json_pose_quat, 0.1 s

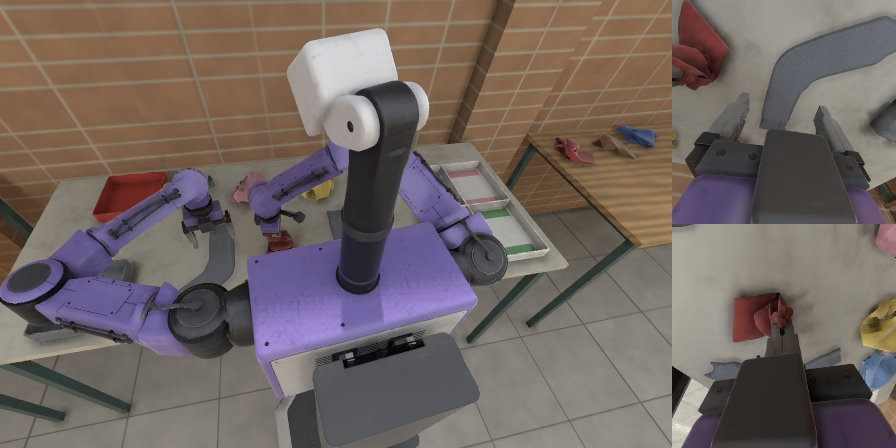R 461 112 895, 25 -7 -97, 94 -22 26, 5. L 443 290 940, 0 -1 -100, -11 99 -1, 94. Base. Camera -184 112 1667, 62 -19 -76, -26 -96 3
{"right": {"position": [0.461, 0.112, 0.895], "rotation": [0.104, 0.777, 0.616, 0.078], "gripper": 0.005}, "left": {"position": [0.443, 0.290, 0.940], "rotation": [0.001, -0.056, 0.998, -0.003], "gripper": 0.094}, "base": [0.000, 0.000, 0.000]}

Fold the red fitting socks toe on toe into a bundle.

{"right": {"position": [0.441, 0.116, 0.883], "rotation": [0.130, 0.776, 0.609, 0.097], "gripper": 0.000}, "left": {"position": [0.444, 0.290, 0.940]}}
